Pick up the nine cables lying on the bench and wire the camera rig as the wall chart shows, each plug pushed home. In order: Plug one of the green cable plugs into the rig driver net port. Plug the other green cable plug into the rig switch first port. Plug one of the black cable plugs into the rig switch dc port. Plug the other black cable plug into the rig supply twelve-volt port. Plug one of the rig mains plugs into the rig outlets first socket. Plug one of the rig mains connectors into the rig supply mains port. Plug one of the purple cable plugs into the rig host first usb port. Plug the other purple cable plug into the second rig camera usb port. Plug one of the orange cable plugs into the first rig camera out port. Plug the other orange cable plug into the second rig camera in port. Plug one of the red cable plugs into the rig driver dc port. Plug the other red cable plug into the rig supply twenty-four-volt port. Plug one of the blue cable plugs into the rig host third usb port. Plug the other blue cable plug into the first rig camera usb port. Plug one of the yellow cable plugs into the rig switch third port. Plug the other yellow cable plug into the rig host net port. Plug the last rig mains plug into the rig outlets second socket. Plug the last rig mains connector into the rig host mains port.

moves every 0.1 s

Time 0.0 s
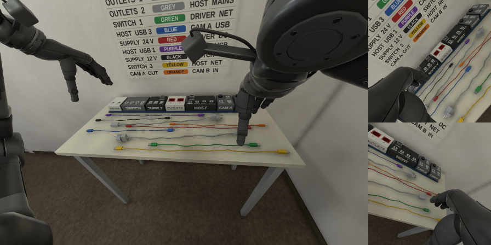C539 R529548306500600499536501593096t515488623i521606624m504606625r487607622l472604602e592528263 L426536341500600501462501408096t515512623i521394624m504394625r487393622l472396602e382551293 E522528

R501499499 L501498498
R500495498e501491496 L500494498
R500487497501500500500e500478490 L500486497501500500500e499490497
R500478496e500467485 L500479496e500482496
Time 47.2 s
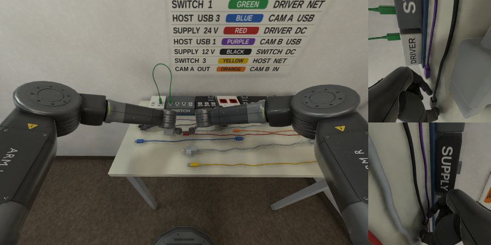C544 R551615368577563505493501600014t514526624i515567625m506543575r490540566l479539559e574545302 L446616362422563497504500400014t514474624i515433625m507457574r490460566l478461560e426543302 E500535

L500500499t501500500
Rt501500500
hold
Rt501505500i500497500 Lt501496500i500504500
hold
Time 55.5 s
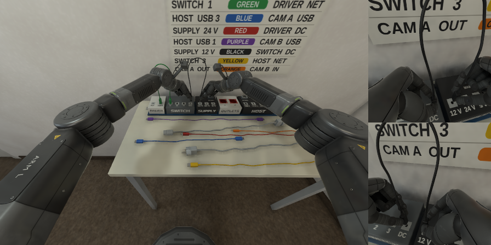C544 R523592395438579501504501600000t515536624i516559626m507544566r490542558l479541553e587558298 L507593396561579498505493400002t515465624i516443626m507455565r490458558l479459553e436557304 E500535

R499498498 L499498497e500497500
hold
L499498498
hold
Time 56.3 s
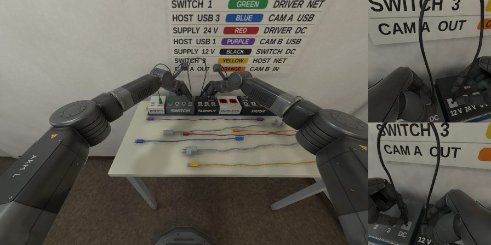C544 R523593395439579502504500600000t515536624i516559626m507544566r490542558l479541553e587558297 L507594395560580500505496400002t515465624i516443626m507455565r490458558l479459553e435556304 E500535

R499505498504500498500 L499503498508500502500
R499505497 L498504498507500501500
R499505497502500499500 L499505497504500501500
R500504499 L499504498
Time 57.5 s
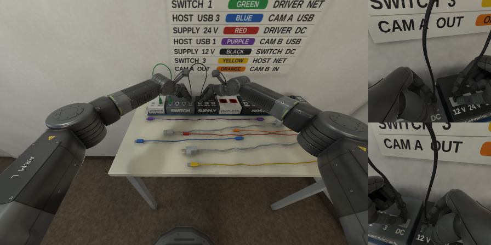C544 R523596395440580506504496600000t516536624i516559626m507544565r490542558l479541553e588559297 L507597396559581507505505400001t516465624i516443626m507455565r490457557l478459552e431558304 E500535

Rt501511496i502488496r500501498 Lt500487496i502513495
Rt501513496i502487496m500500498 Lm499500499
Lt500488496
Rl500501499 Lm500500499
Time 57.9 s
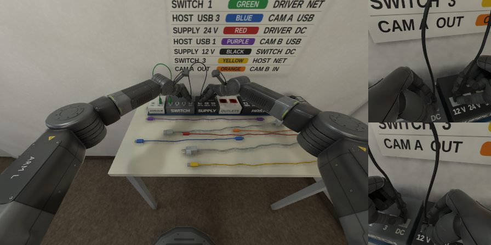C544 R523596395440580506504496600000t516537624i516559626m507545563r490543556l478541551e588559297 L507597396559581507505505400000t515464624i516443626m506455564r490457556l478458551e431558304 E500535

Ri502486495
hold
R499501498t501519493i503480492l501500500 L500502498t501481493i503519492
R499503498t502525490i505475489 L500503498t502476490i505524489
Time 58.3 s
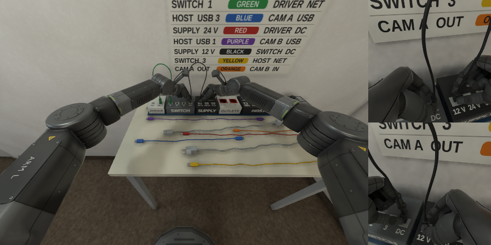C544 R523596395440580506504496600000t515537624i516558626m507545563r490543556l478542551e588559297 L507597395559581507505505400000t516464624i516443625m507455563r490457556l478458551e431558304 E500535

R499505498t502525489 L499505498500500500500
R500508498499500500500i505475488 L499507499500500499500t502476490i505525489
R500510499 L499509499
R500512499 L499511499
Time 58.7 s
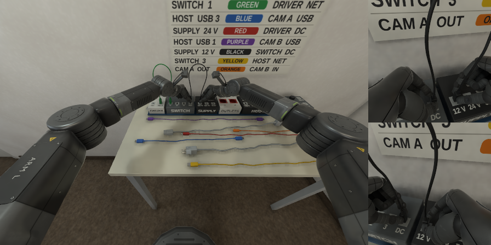C544 R523598395439579506504496600000t516538624i516558625m507545563r490543556l478542551e588560298 L507598396560580507505505400000t516463624i516443626m507455563r490457556l478458551e431559304 E500535

R500513499498500500500 L499512499
R500514499 L499513500499500500500
R499512499 L500511500
hold
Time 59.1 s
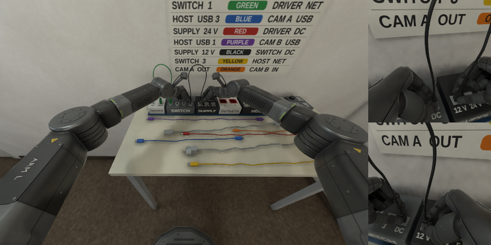C544 R524599396438579505504496600000t516538624i516559625m507545563r490543556l478542551e588562298 L507599397561579508505506400000t516464624i516443626m507455563r490457556l478458551e431560305 E500535

hold
hold
hold
R499508499t500518493i503480492 L500507499t500482493i503519492
R500505499t500506498i501493498 L500504499t500494498i501507498
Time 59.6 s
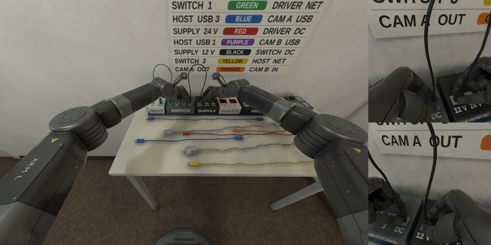C544 R524599396438579505504496600000t516538624i516558625m507545563r490543556l478542551e588562298 L507599397561579508505505400000t516464624i516443626m507455563r490457556l478458551e431561305 E500535

R500503499t500499500i500501500 L500501499t500501500i500499500
R500501499t500499500 L500499499t500501500
R500498498t500499500i500502500 L499496499t500501500i500498500
R502491497t500499500i500502500 L496490499t500501500i500498500
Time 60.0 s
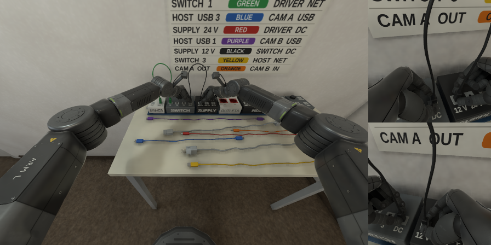C544 R524599395439579504504498600002t517535624i516560626m507545563r490543556l478542551e588561297 L507599395560580507505504400004t516467624i516442626m507455563r490457556l478458551e431560303 E500535

R505483496t500495500i500506500m500500502r500499501l500499501 L492482498t500504500i499493500m500500502r500501501l500501501
R509476497t499491500i500507500m500498504r500500503 L489476497t499509500i499491500r500502504l500500503e492486499
R509468496m499499507r500499504l501498505 L489468495m500501507r500501503l500502505
R508463494t499495500i499503500m499500504r500497505l500499503 L491463492t499504500m500501504r500501507l500501503
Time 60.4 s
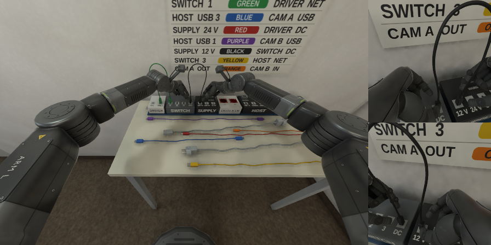C544 R527591394439579504504498600012t516528624i516567626m507543567r490542559l478541553e591558296 L503591395560580507505505400015t515474624i515433626m507456566r490459559l478459554e427555303 E500535

R505460489m499500506r500498506l500499506e509479495 L493460487m500503505l501502505
R503461482m500500505l500499504 L496462480t500499500m499501504l501501503
R501471466m500499503r500501503l501499504 L498471465r500500502l501501503
R501483451m500501502r500500502 L499483450r500500502
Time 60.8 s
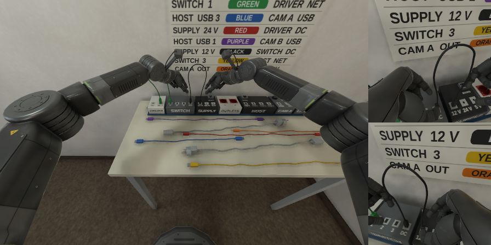C544 R528578387439579505504497600015t515526624i515568626m506543573r490540565l478539558e597550292 L502577388560580507505505400015t515475624i515432626m506458572r490459565l479461558e420547301 E500535

R500491441 L499491440m500499502l500500501e461487484
R498494438 L500493436e464488483
R498496439 L500496437e471491485
R499498442 L500499440m500499501e474497486
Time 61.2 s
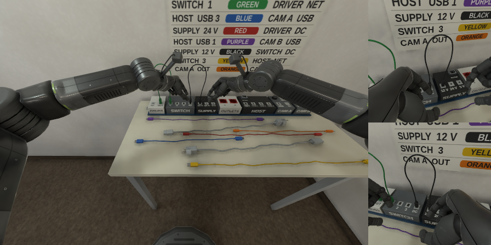C544 R528575365439579505505497600015t515526624i515568626m506544574r490540566l479539559e611548281 L502574365560580508506506400015t515475624i515432626m506457573r490459566l479461559e405542295 E500535

R500499451 L499501450e481498489
R499498464 L499499464e487498492
R499499479 L499499480
hold
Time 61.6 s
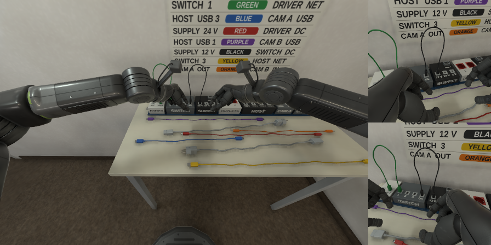C544 R528574350439579505504497600015t515526624i515568626m506544574r490540566l479539559e618547274 L501574350560580507506505400016t515475624i515432626m506456574r490459566l479461559e400542292 E500535

hold
hold
L499499499
Lt500501500i500499500m500500501
Lt499509502i500489502m499499510
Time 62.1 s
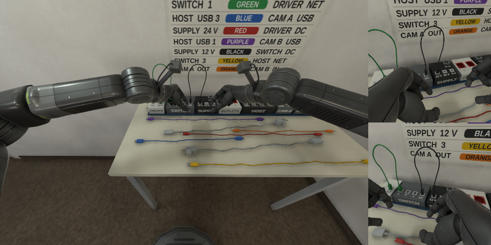C544 R528575350439579504504498600015t515526624i515568626m506544574r490540566l479539559e618547274 L501574350560580507505505400016t515475624i515431626m506456574r490459566l479461559e399542292 E500535

Lt499522502i503477502m498486535
Lt500529500i506469499m499464547
Lt501529497i506476497m499442539
Li506485496m502456517
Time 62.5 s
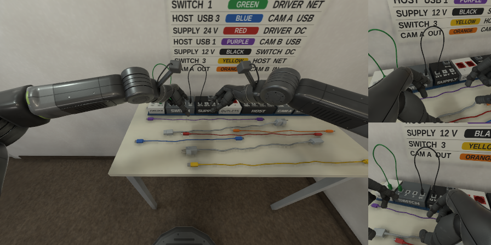C544 R528575350439579504504498600015t515526624i515568626m506544574r490540566l479539559e618547274 L501574350560580507505505400076t515503625i520400626m505424623r490459566l479461559e399542292 E500535

Lm502474502
Li502497499m501488499
hold
Lm500496500 B501496500
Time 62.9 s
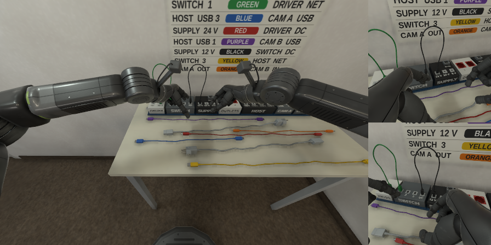C544 R528575350439579504504498600015t515526624i515568626m506544574r490540566l479539559e618547274 L501574350560580507505505400096t515512623i523397625m506395625r490459566l479461559e399542292 E500535

B503486500
B505471500
B508457500
B510448500
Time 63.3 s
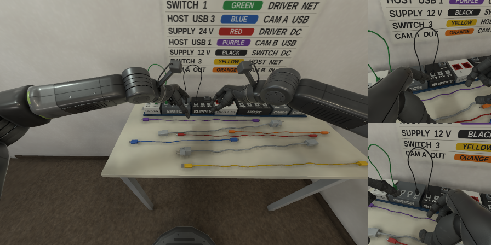C544 R529574350440580504504498600015t515526624i515568626m506544574r490540566l479539559e620547274 L502574350560579507505505400096t515512623i523396625m506394625r490459566l479461559e402542292 E500535

B511444500
B510447500
B508455501
B506467500
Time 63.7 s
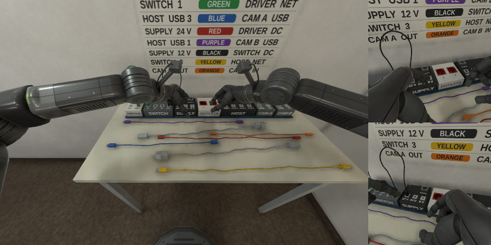C544 R528575350439579504504498600015t515526624i515568626m506544574r490540566l479539559e617547273 L501574349560580507505504400096t515512623i523396625m506394625r490459566l479461559e398542291 E500535

B503483500
hold
hold
hold
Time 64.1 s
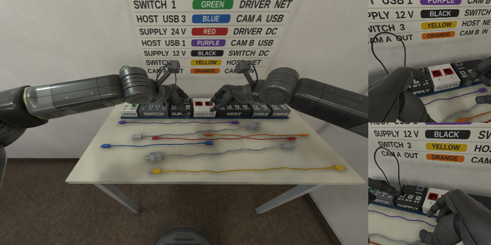C544 R527574350439579504504498600015t515526624i515568626m506544574r490540566l479539559e618547274 L500574350560580507505505400096t515512623i523396625m506394625r490459566l479461559e399542291 E500535

hold
hold
hold
hold
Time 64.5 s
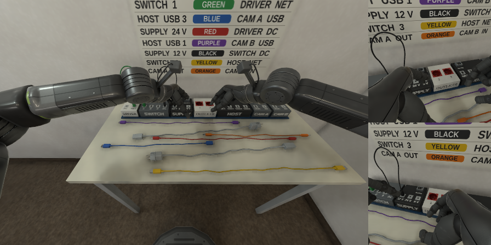C544 R528575350439579504504498600015t515526624i515568626m506544574r490540566l479539559e618547274 L501574350560580507505505400096t515512623i523396625m506394625r490459566l479461559e399542292 E500535

hold
R505499499500500497500t500496500i500503500 L492500498500500502500t500497501i500504501m500504500
R513501501500499493500t500493500i500507500 L485501497500500504500t500491501i500510500m500510500
R526502503500499487500 L474504496499500507500t500489501i500511500m500512500
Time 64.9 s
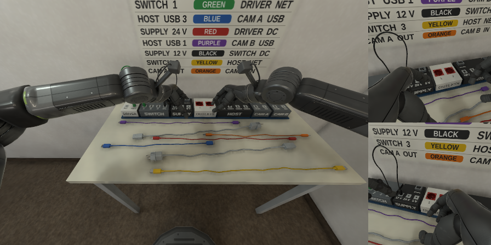C544 R531575350442581504504498600020t515523624i515571626m506544574r490540566l479539559e618547273 L499575349558581507505505400095t515509624i523401626m506398625r490459566l479461559e398541291 E500535

R534503504501499483500t500496500 L466506494499499509500t500489500m500512500
R539503504501499480500 L459507494499499511500t499488500i501508499m500512500
R539504504500498479500 L458506493499499512500t499487500i501512500m500512500e481492483
R538504505500498479500 L457506494498500513500t500486500i500512500m500512500
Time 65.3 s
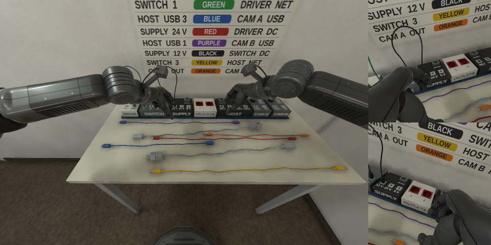C544 R545577352464593504501496600025t515519624i515575626m506544574r490540566l479539559e620545271 L484578348546588506506504400065t515494624i524414625m506414625r490459566l479461559e391540285 E500535

R537506505501498479500 L457507495498500513500t500488500i500511500m500511500
R537506505501499479500e501492497 L456508495498499512500t500496500i500505500m500505500
R537505505501499478500 L456509495499499512500t500498500i500504500m500504500
R533505505500499479500 L460508495499499512500t500502500i500501500m500501500
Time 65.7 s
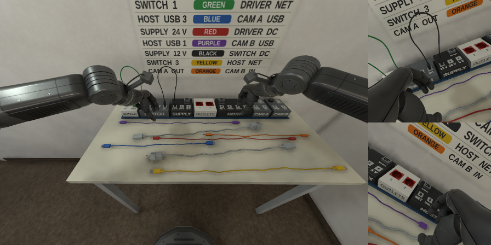C544 R561580354491599504498496600026t515519624i515575626m506544574r490540566l479539559e620542270 L467582346531595505506503400046t515484624i524424625m506423625r490459566l479461559e384539278 E500535

R529507505500498479500 L466507496499500512500t501495499i500503499m500504499r500500499
R522508504500498479500 L475507497499499512500t500499500i500501500m500501500r500501500
R518508502501498478500 L481509498499499512500t500496500i500502500m500502500e502494500
R513508501501498479500 L486510497498499513500t500491499i499504500m500504499r500500498l500500498
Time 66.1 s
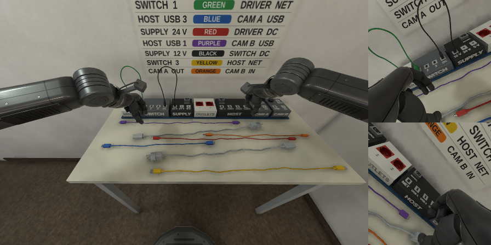C544 R571583356519598504494497600026t515519624i515575626m506544574r490540566l479539559e619541272 L455585345516599503507502400041t515482624i524426625m506426625r490460566l479461559e381539275 E500535

R512508501501499479500 L486510497498500513500t500499500i500499500m500499500r500499500l501500500
R512509501501499479500 L487511497499500512500l500500501
R511509501501498479500 L486512498499499512500r500500501
R512510500500498479500e492498509 L487511497499499512500
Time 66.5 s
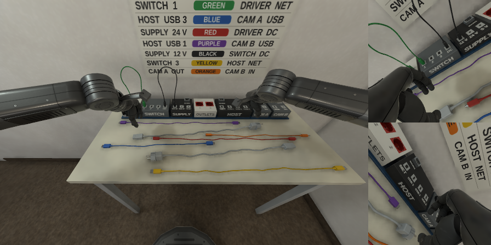C544 R577587357545589506491498600026t515519624i515575626m506544574r490540566l479539559e616540275 L449590344500600502507502400040t515480624i524425625m506425625r490459566l478461560e383538277 E500535

R512510500500498479500e491498510 L486511498499499512500
R511511500501499480500e490500511 L487512499499500512500
R508514501501499481500e488502513 L488515499499499511500
R505522502500499483500e488507514 L492522498499499510500
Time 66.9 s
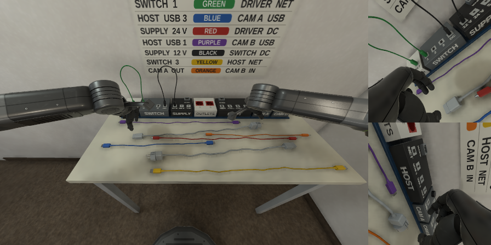C544 R582591357567574507489500599026t515519624i515575626m506544574r490540566l479539559e613540279 L443595344484599500508501400041t515481624i524425625m506425625r490460566l478461560e385537278 E500535

R503529502500499485500e487510515 L496529497499499508500
R501530500500499489500e489512513 L499528498499500506500
R500522500501499493500 L500520499500500504500
R500512498 L500511499
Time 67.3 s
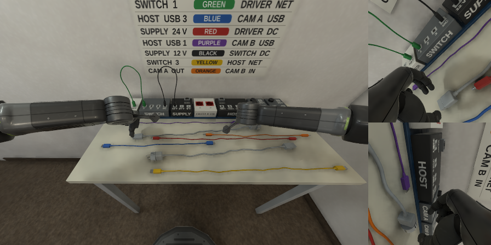C544 R583601358578562508488502599026t515519624i515575626m506544574r490540566l479539559e608543283 L442605343475597498508501400041t515481624i524425625m506425625r490460566l478461560e387540282 E500535

L500503499500500501500
R500499499500500500500 L500499499
hold
hold
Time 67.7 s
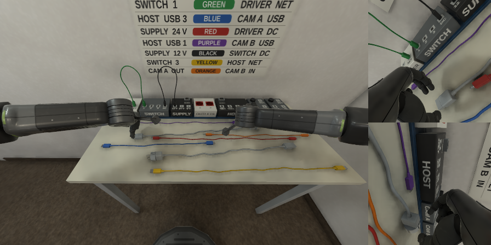C544 R583602358578562509488502599026t515519624i515575626m506544574r490540566l479539559e608544284 L442606343474597498508501400041t515481624i524425625m506425625r490460566l478461560e388541282 E500535

hold
hold
L500499500
R501499499
hold
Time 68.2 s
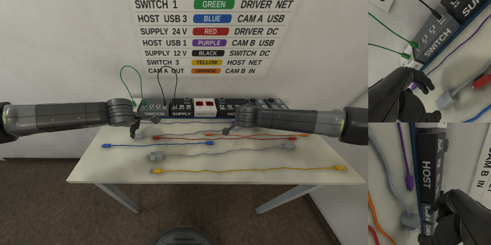C544 R583602358578562509488502599026t515519624i515575626m506544574r490540566l479539559e608544284 L442606343474597498508500400041t515481624i524425625m506425625r490460566l478461560e388541282 E500535

hold
hold
R500502499 L500502499
R500507499 L500505498500499500500
R500512499500499499500 L500509498
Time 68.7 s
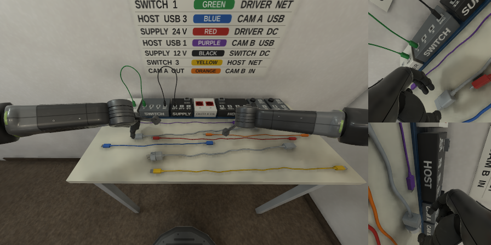C544 R584604358578562508488502599026t515519624i515575626m506544574r490540566l479539559e608545284 L442608343474597498508500400041t515481624i524425625m506425625r490460566l478461560e388542283 E500535

R500515499 L501511498501498500500
R500515499 L501512498e504504504
R500513499 L500511497e503503503
R500509498 L500508498500500500500
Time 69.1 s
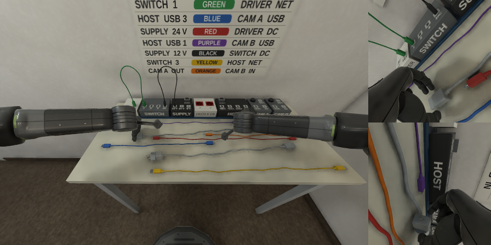C544 R584610358579561509487502599026t515519624i515575626m506544574r490540566l479539559e608548285 L442612343474597498510501401041t515481624i524425625m506425625r490460566l478461560e389543284 E500535

R500506498 L500506498
hold
hold
hold
Rt500504500i500496500 Lt500497500i500502500m500502500
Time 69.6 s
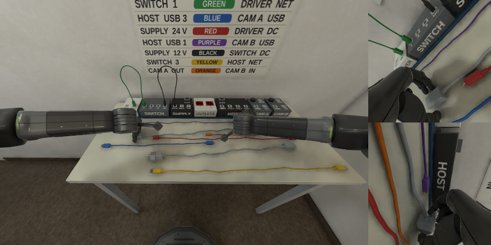C544 R584611358579561509487502599025t515519624i515575626m506544574r490540566l479539559e608549285 L442614342474597498510501401041t515481624i524425625m506425625r490460566l478461560e389544284 E500535

Rt500506500i500494500 Lt500495500i500504500m500504500
Ri500494500 Lm500504500
R500499499t500504500i500494500 Lt500496500i500504500m500504500
Rt500504500i500494500 Lt500496500i500504500m500504500
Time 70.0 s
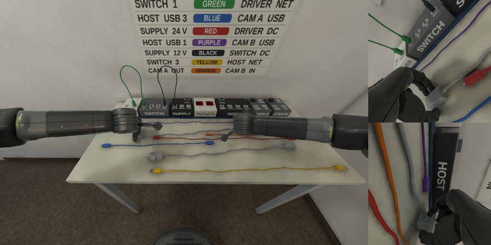C544 R584611358579561509487502599016t515525624i515568626m506544574r490540566l479539559e608549285 L442614342474597498510501401031t515475624i524430625m506430625r490460566l478461560e389544284 E500535

Ri500494500 Li500504500m500504500
Rt500504500i500494500 Lt500497500i500504500m500504500
Rt499504500i500493500 Lt500497500i500504500m500504500
Rt500504500i501493500 Lt500496500i500504500m500504500
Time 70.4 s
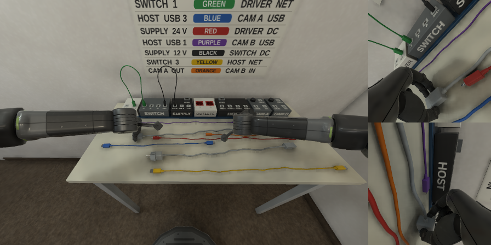C544 R584611358579561509487502599010t515528625i515562626m506544574r490540566l479539559e608549285 L442614342474597498510501401023t515472624i524434625m506435625r490460566l478461560e389544284 E500535

Rt500504499i501494498 Li500504500m500504500
Rt501513496i502487495m500500498r500500498l500501498 Lt500499500i500501500m501500500
Rt502521493i503480491m500500497r500500497l500500497 Lt500491498i499504499m500503499r500500499l501500499
Rt503523492i504479491m500500497l501500497 Lt501482495i499508498m500507497r500500497l501500497
